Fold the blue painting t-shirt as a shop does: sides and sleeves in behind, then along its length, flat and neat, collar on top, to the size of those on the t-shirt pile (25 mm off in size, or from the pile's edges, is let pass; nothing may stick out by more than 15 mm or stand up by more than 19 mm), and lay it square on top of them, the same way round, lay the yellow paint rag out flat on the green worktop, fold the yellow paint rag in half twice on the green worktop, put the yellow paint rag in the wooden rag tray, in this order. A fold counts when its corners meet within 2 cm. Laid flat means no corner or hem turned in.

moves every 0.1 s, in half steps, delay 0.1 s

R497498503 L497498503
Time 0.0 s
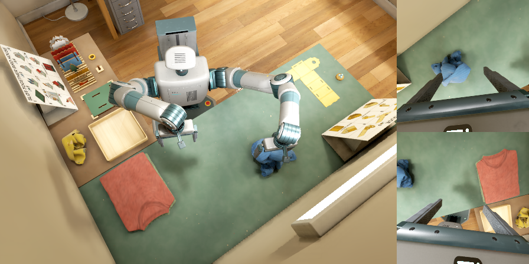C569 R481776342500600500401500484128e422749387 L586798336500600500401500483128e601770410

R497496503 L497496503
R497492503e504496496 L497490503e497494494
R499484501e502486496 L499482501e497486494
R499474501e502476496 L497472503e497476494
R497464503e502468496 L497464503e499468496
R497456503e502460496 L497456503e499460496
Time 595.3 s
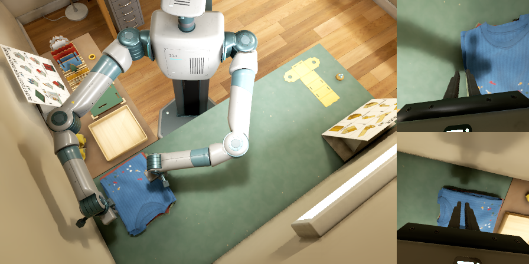C569 R408815273500600500440500580012e374738351 L457838316500600500420500440025e538757335

L443498463500500500503
L445498461
L449502463
L466520475
L483540488
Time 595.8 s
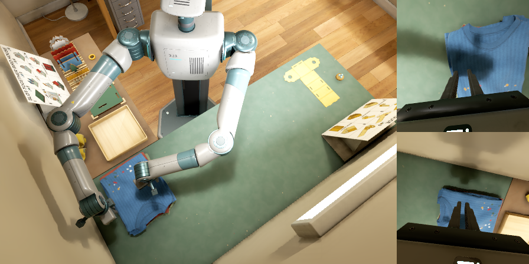C569 R408816273500600500440500580012e374738351 L445839308501600501420501440028e522757338

L496554498
L499556501
L500540503
L501514501
L503470503
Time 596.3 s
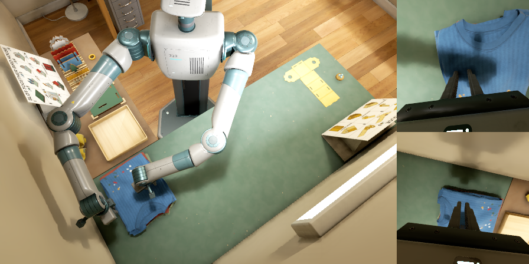C569 R408816273500600500440500580012e374738351 L443849307500600500420501440028e520763340

L498438504
L484436512
L465456521
L449476531
L448486529
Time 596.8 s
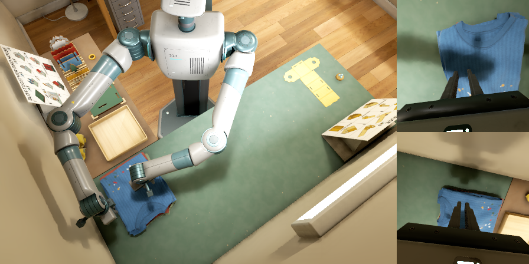C569 R408815273500600500440500580012e374738351 L438840309500600500420500440028e517757340

L462508521
L483532511
L498552504
L503556503
L503540503
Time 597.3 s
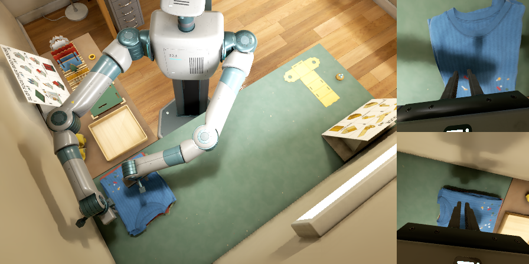C569 R408816273500600500440500580012e374738351 L433845312500600500420501440028e511761343

L503514503
L503470503
L507432502499502501497
L525414501500510500500
L545414499500522500500
